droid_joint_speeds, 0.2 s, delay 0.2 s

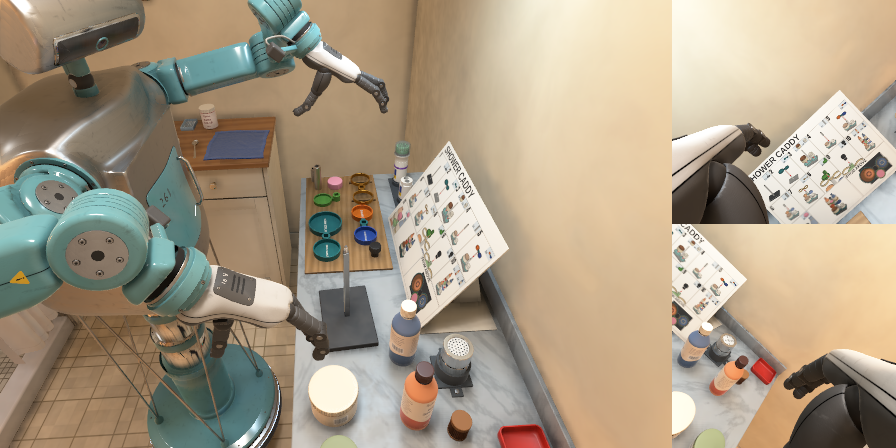R joints 42 113 -24 123 99 -59 25, 370 -431 383, 0 0 -100, 100 0 0, 96, tips 15 -12 123, 21 106 124, 4 106 125. L joints 101 11 -60 93 60 -113 68, 485 24 453, 0 0 -100, -100 0 0, 96, tips 15 36 106, 21 -130 107, 4 -130 108. Torso joints 398. Base. Camera 448 -692 787, 2 76 -65, 100 -5 -3

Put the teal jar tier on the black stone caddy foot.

[-0.03, -0.02, -0.03, 0.03, -0.06, 0.04, 0.04, 0.00, 0.000, 0.000, 0.000, 0.000, 0.000, 0.000, 0.000, 0.000, 0.000, -0.03, 0.82, -0.31, 0.66, 0.49, 0.63, -0.31, 0.00, 0.001, -0.010, 0.015, 0.000, 0.016, 0.012, 0.000, 0.015, 0.015, 0.020, 0.000, 0.000, 0.00]
